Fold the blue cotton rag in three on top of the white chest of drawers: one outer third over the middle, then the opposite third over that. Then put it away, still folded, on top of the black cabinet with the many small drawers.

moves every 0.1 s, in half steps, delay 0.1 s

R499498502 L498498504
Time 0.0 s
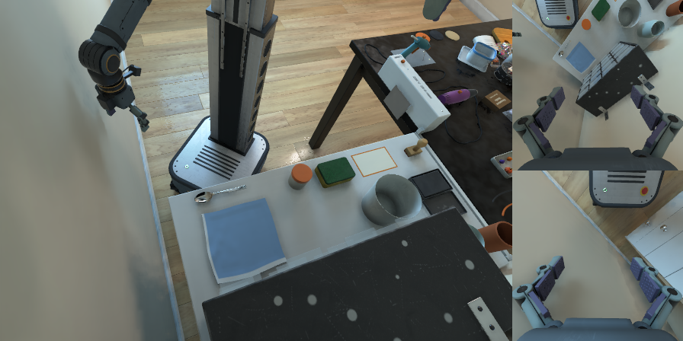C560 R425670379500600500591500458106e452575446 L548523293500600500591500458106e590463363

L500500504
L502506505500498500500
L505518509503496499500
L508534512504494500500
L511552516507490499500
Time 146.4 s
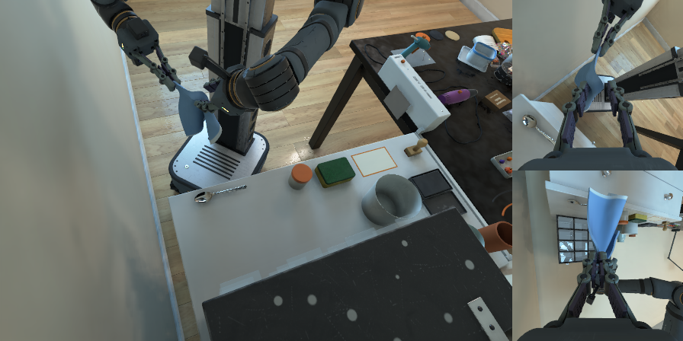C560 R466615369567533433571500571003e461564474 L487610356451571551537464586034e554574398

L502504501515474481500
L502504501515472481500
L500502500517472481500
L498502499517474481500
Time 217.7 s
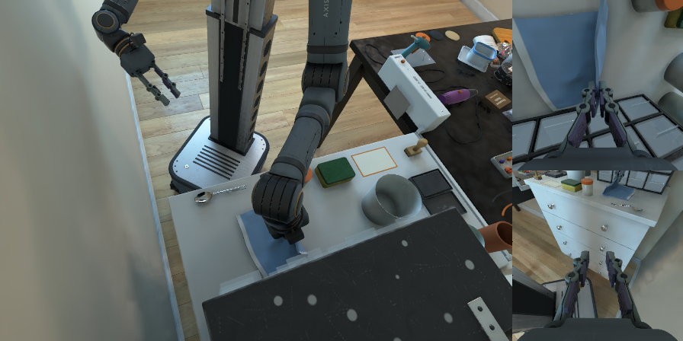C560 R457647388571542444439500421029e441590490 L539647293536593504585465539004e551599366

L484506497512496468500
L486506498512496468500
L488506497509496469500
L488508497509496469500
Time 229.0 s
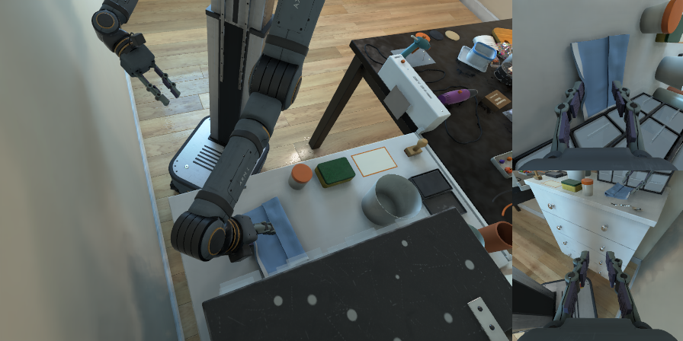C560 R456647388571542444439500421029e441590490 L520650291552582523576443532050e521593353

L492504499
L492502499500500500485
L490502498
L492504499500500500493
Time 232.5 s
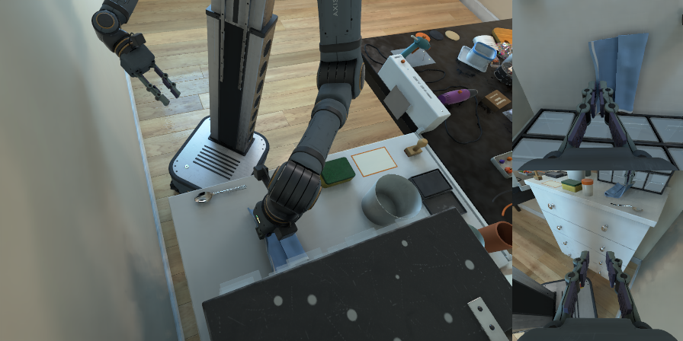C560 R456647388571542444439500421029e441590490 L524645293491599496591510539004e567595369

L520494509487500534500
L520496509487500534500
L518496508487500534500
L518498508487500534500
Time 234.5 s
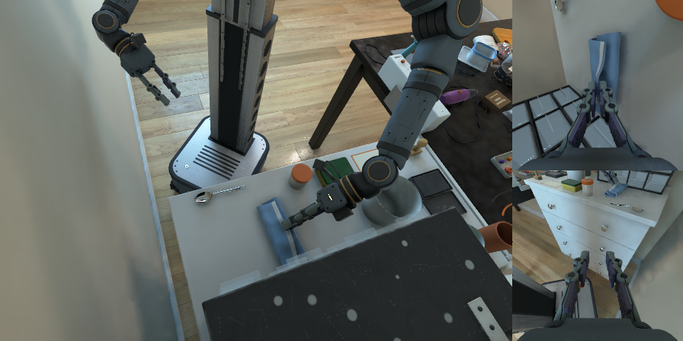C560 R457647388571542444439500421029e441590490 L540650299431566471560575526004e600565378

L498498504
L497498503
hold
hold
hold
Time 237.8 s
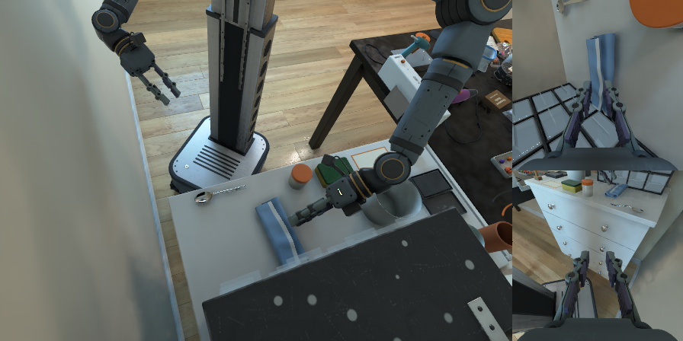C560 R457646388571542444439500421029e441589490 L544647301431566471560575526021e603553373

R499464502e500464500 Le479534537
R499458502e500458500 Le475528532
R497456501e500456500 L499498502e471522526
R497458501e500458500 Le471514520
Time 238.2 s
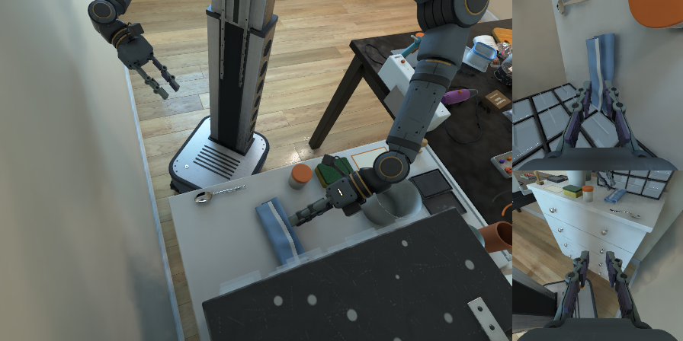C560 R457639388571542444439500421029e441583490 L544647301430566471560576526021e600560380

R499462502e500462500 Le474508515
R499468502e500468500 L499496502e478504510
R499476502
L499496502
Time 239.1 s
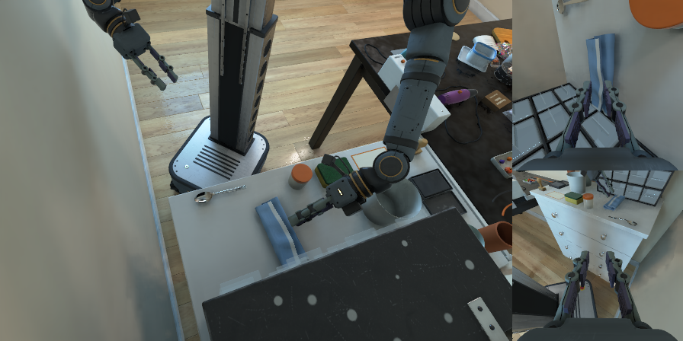C560 R457632388571542444439500421029e441575490 L544647301431566471560575526021e594562383

L485486500509498480500
L485486500511498476505
L483486499511498474500
L482488501512500473515
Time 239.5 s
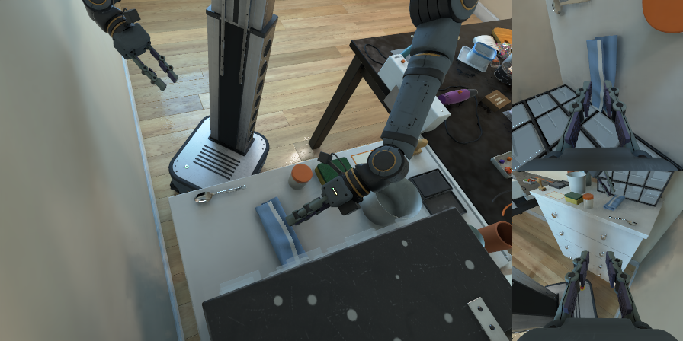C560 R457632388571542444439500421029e441575490 L542645301438574473568568530021e596559381

L480488500511500470500
L482490501512498468513
L482492501512498468500
L485494500515498467514
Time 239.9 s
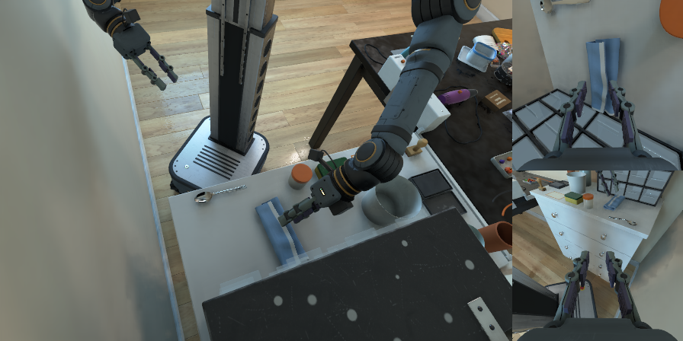C560 R457632388571542444439500421029e441575490 L539644301452585479578552534045e595559379

L485498500515498467500
L485502500515500467515
L483508503515500467500
L485512504515500467513
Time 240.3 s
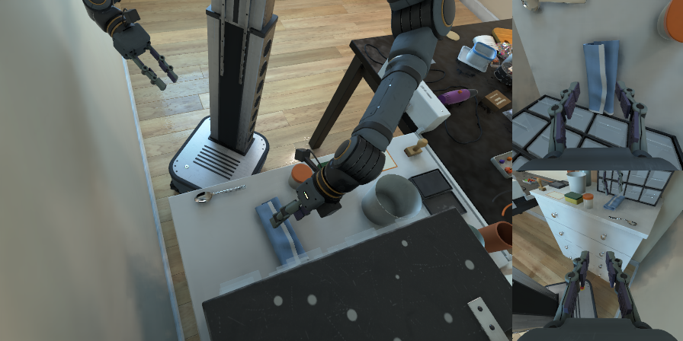C560 R457632388571542444439500421029e441575490 L537643300471595487586532539069e588568378

L485514504514500469500
L485516504513500471508
L485518504512500473500
L487520505512500473500
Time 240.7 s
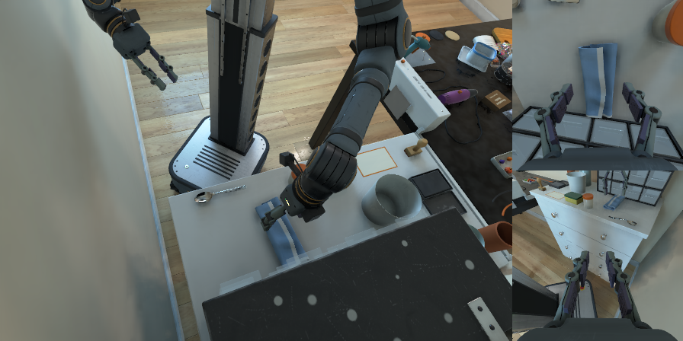C560 R457632388571542444439500421029e441575490 L534646300489599495590512541089e574579376

L489520506511500476500
L489518506509502480500
L493512506504502486500
hold
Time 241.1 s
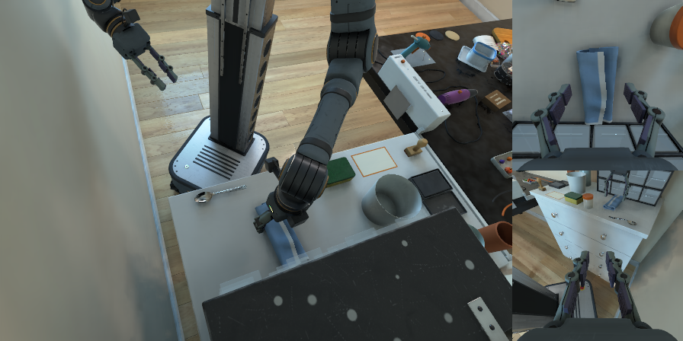C560 R456632388571542444439500421029e441575490 L532650301504600502591495542088e560585374

hold
L501498503500500500500
hold
L499500502500500500493
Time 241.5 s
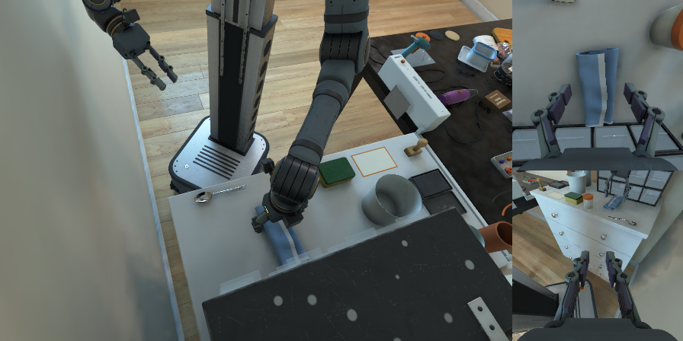C560 R457632388571542444439500421029e441575490 L532650301507600503591492541088e558586375

L501500498499500502500
L504502495499500506500
L508502493499500508500
L509502491496500509500
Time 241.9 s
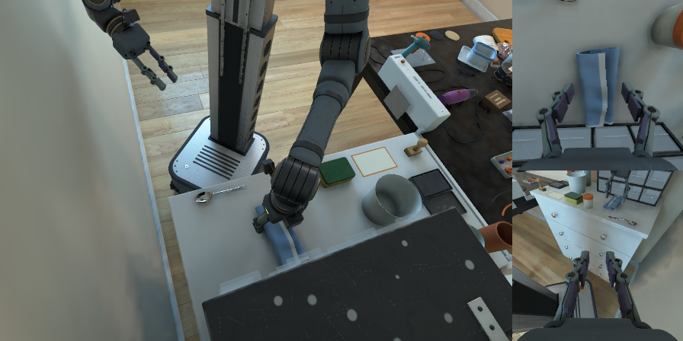C560 R456632388571542444439500421029e441575490 L532651301506600503591493541081e558586374

L509502491496500509500
L507502490496500509500
L506502492496500509500
L506502492496500509500
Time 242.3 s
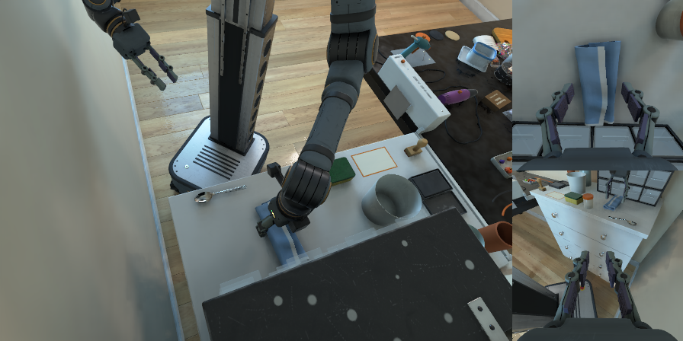C560 R457632388571542444439500421029e441575490 L533652298501600501591499541081e562585373

L507504494496500509500
L507506494496500509500
L507508494496500509500
L507508494495500506500
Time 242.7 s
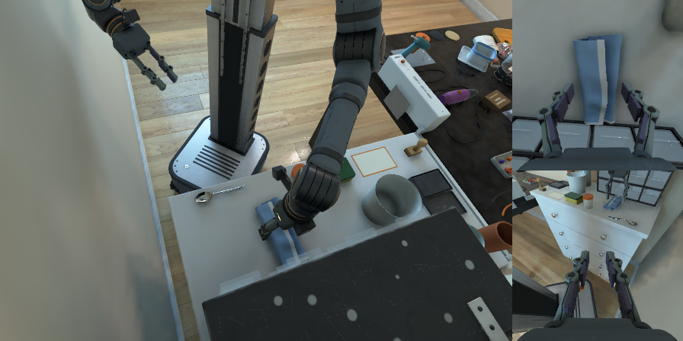C560 R457632388571542444439500421029e441575490 L534653297495600499591505541081e565583373

L504508495496500505500
L502508496
L499506497499500502500
L498504499
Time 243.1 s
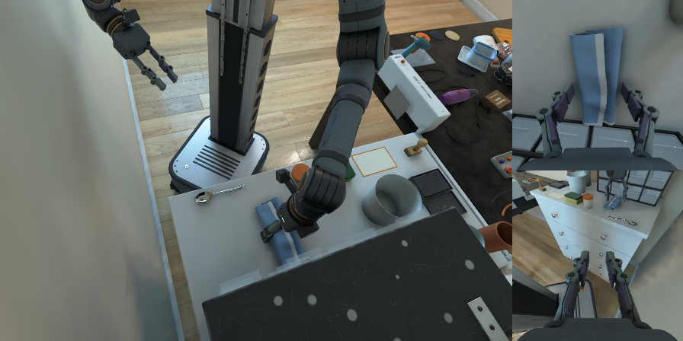C560 R457632388571542444439500421029e441575490 L535655296492600497591509541081e566583373

L499504502
L499504502
L497502501
L497502501
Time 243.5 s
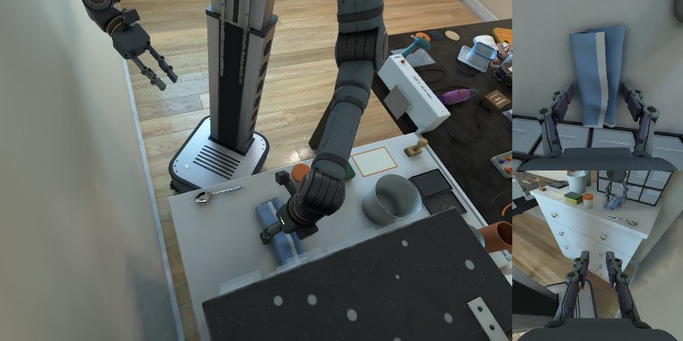C560 R457632388571542444439500421029e441575490 L535656295491600497591509541081e565583373

hold
hold
L499502502
hold
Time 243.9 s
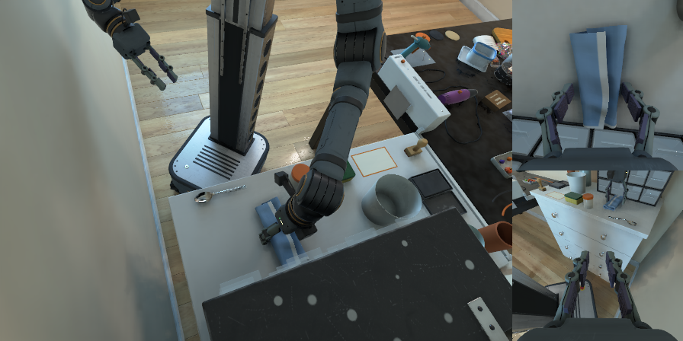C560 R456632388571542444439500421029e441575490 L535656295491600497591509541081e565583373

L499498502
hold
hold
hold
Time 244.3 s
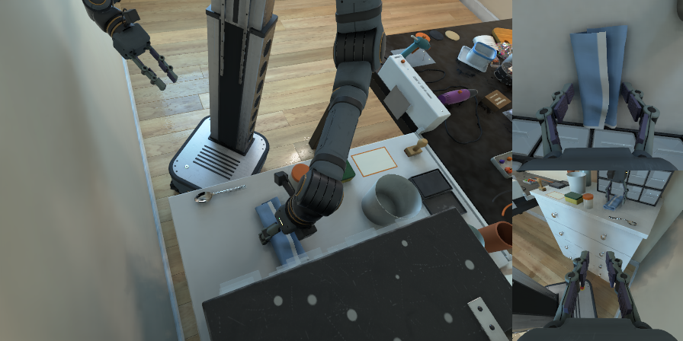C560 R457632388571542444439500421029e441575490 L535656295491600497591509541081e564583373

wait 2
L501498503500500500496
L501496503499500502500
L503494503497500501491
L503494503
L503496503497500503494
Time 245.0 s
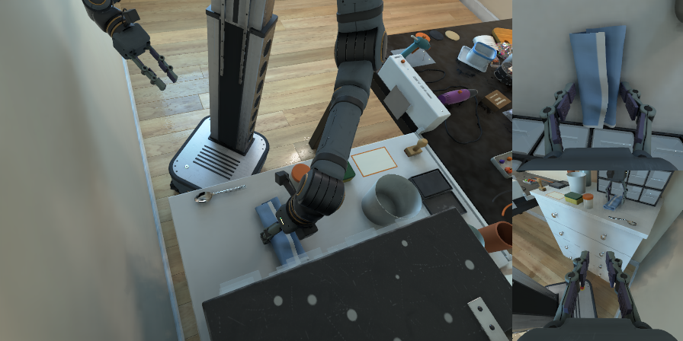C560 R457632388571542444439500421029e441575490 L535656295491600496591510541071e565583373

L504494502
L501494503498500504492
L503492503498500504500
L505490504498500505494
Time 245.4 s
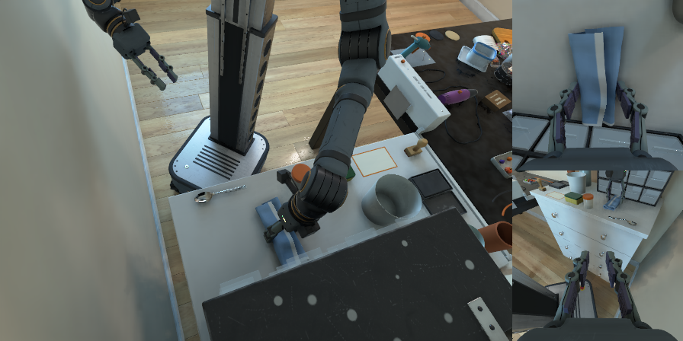C560 R457632388571542444439500421029e441575490 L536655295490599495591511541058e567582374

L506488505497500507500
L506488505497500507495
L506490505
L505490504498500504494
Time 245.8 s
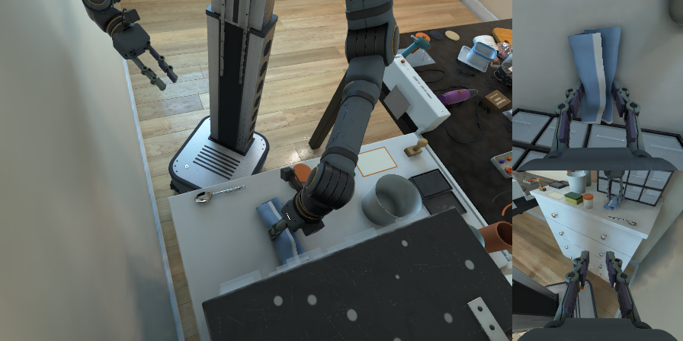C560 R457632388571542444439500421029e441575490 L537654296486599494590515541045e571581375

L503492503
L503492503
hold
hold
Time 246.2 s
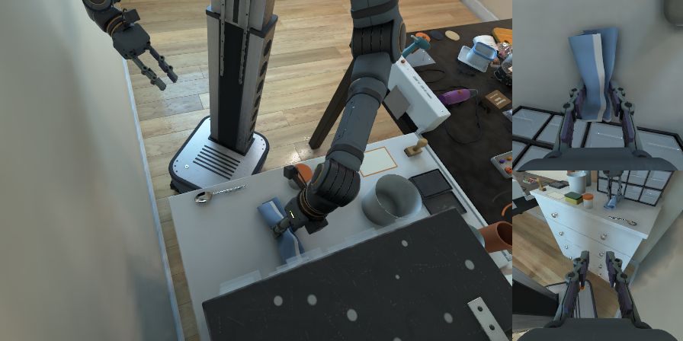C560 R457632388571542444439500421029e441575490 L537653296485599493590517541039e573579375

hold
L499498502500500500496
hold
hold
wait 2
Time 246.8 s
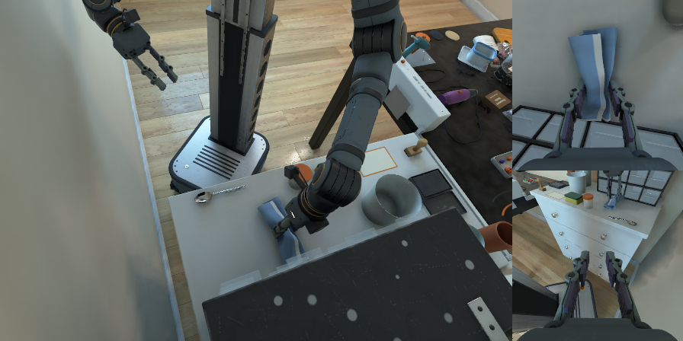C560 R457632388571542444439500421029e441575490 L538652296485599493590517541039e573579375

hold
hold
hold
L501498503500500500495
hold
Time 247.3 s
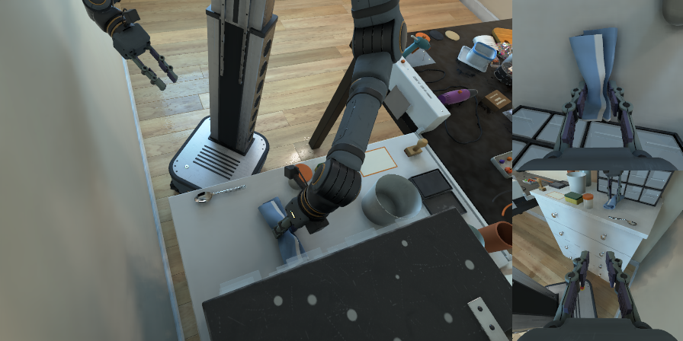C560 R457632388571542444439500421029e441575490 L538652296485599493590517541035e573579375

L501498503500500500497
hold
hold
hold
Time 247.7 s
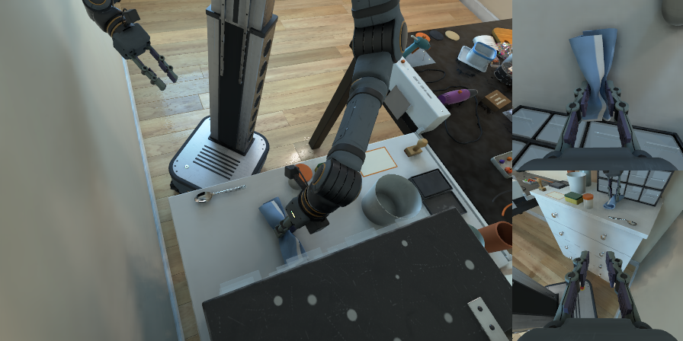C560 R457632388571542444439500421029e441575490 L538652296485599493590517541026e574579375

hold
L499498502500500500496
hold
hold
hold
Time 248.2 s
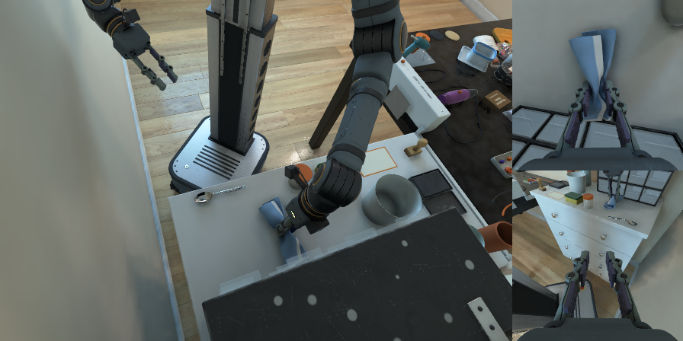C560 R457632388571542444439500421029e441575490 L538652296485599493590517541022e574579375

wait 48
L499498502500500500497
hold
hold
hold
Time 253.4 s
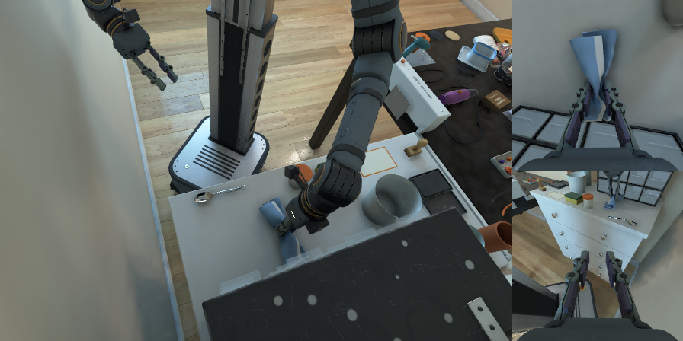C560 R457632388571542444439500421029e441575490 L538652296485599493590517541020e574579375

hold
hold
L499498502500500500496
hold
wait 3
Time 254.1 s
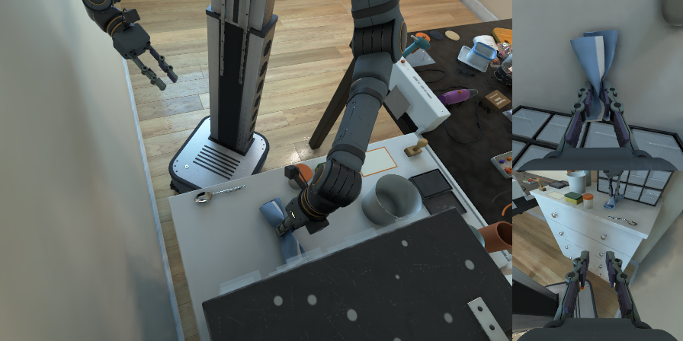C560 R457632388571542444439500421029e441575490 L538652296484599493590517541016e573579375

hold
L501498503498500499497
hold
hold
L499498502
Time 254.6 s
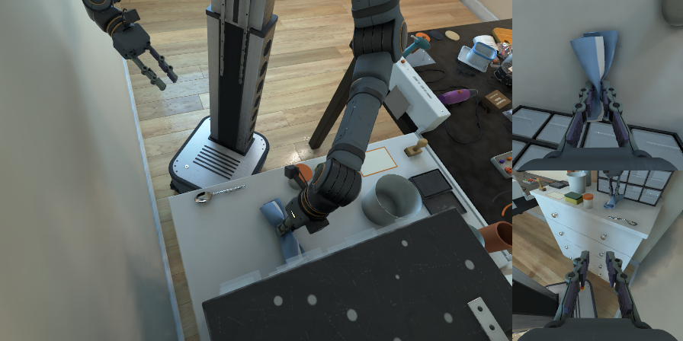C560 R457632388571542444439500421029e441575490 L538652296485599493590517541014e574579375

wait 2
L499494502
L499490502
L498484504
L498478505
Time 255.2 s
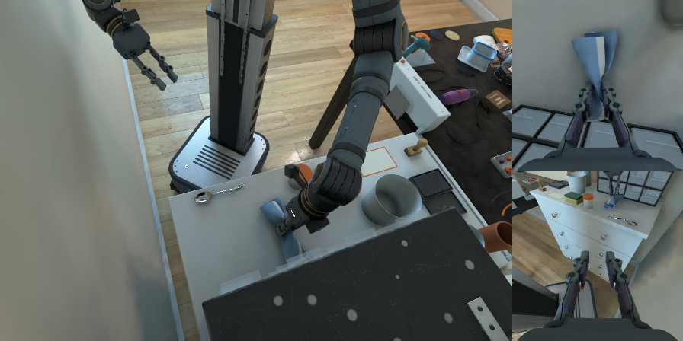C560 R457632388571542444439500421029e441575490 L538651296485599493590517541013e574579375

L497474507
L496472509
L497474512
L496476514
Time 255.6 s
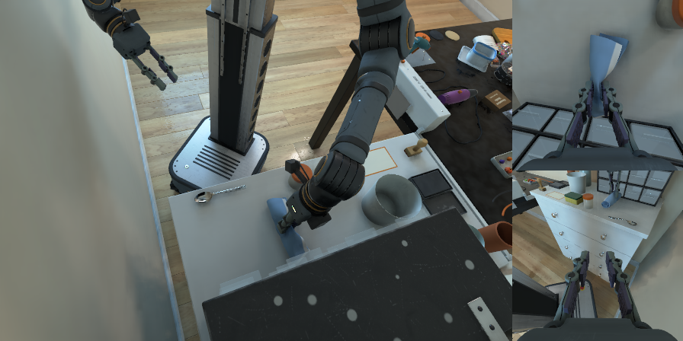C560 R457632388571542444439500421029e441575490 L537647297485599493590517541013e576577376

L498484510
hold
L498496504
hold
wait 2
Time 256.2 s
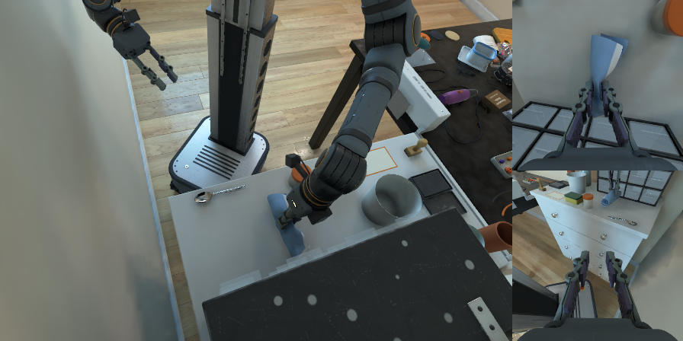C560 R457632388571542444439500421029e441575490 L537645299485599493590517541013e579576376

hold
R499494502 L499492502
R499480502e500482500 L499480502e498482499
R499462502e500464500 L499462502e498464499
R499444502e499448502 L501444503e499448497
R499438502e498444504 L501436503e503444497
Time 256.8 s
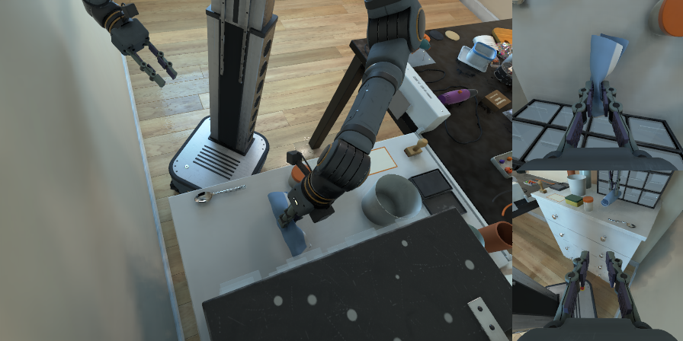C560 R457628388571542444439500421029e441572490 L537641299485599493590517541013e579573376

R500440504e498446504 L501438503e503444497
R500444504e499448502 L499444502e501448498
R499450502e500450500 L499448502e498452499
R499450502e501452498 L499450502e498452499
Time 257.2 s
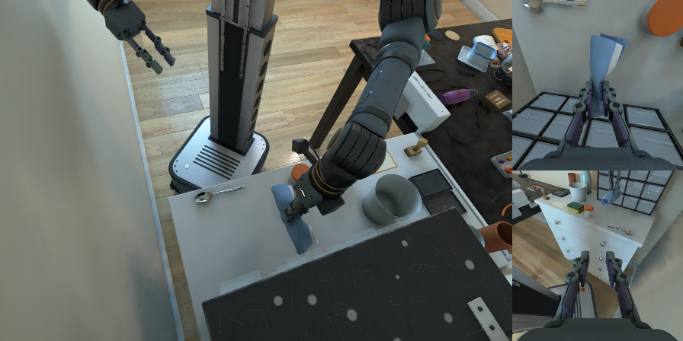C560 R457617388571542444439500421029e440562491 L537630299485599493590517541013e580563376

R499452502e501452498 L499450502e498452499
R499460502e503454497 L499458502e493456501
R499474502e504466495 L499472502e491470500
hold
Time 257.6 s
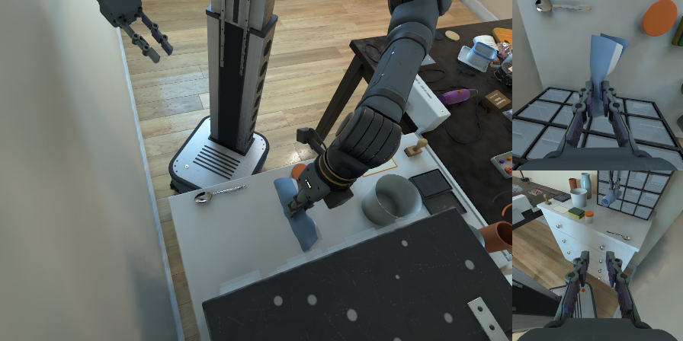C560 R457609388571542444439500421029e441554490 L537622299485599493590517541013e579554376

hold
L498498504500500500500
L498496504
hold
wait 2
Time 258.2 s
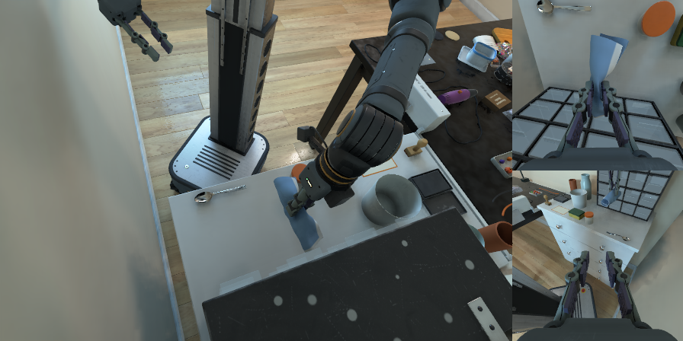C560 R457608388571542444439500421029e441552490 L537621299485599493590517541013e578552376

hold
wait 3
L493484506500494500500
L488470508500488500500
L481458509501482498500
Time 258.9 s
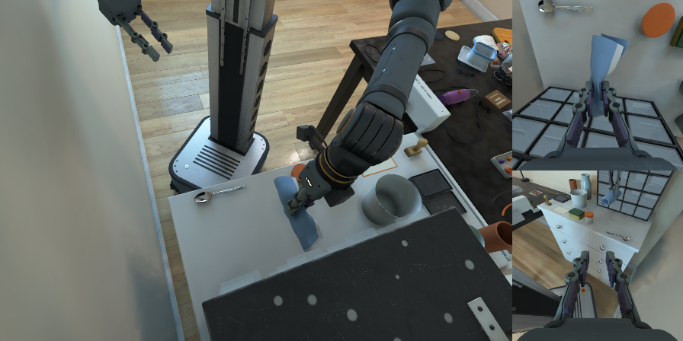C560 R457608388571542444439500421029e441552490 L536620299485599493589517542013e579552376

L480456511501480498500
L478454510501478498500
L479454508503478499500
L477454507502476501500
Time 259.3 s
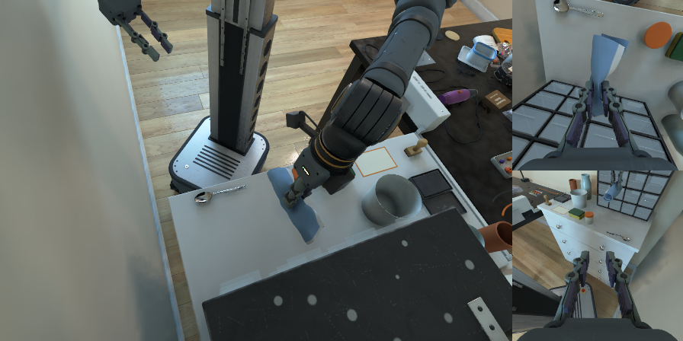C560 R457608388571542444439500421029e441552490 L533613300487599491583516553013e580551376

L478452505502476501500
L480452506501474498500
L481450503501474498500
L485450500501474498500
